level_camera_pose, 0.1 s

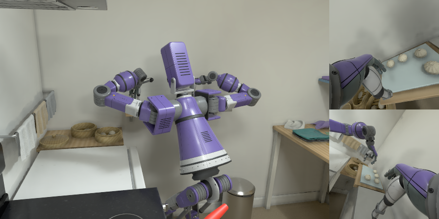R 150 431 1830, -46 88 8, -87 -47 16, 96, tips 15 -12 123, 21 106 124, 4 106 125, -13 107 122. L -184 473 1758, -3 100 5, 44 5 -90, 58, tips 15 -10 124, 23 -83 126, 7 -83 125, -10 -40 66. Base. Camera 724, 1 29 96, 100 -2 0
R537608707454588508413453516096t500500500i500500500m500500500r500500500 L454618690497600505544505410058t500500500i500500500m500500500r500500500 B500500500

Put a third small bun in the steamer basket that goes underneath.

L465618693498600503544503410058
